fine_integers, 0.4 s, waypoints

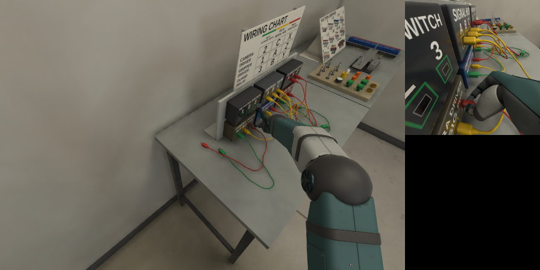R 561 588 51, -15 67 -73, 96 -7 -26, 2, tips 14 34 124, 16 57 125, 7 45 63. Base. Head 53 49. Camera -13 236 697, 40 52 -75, 79 -61 0
56073,58809,5069,-18646,-15718,-4437,231,1423,3408,12368,1590,5732,12525,677,4548,6308,0,0,0,9184,8492

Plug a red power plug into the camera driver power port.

56082,58835,5047,-18658,-15704,-4443,1223,1485,2593,12404,1518,6625,12561,676,4447,6451,3,0,-4,9180,8490
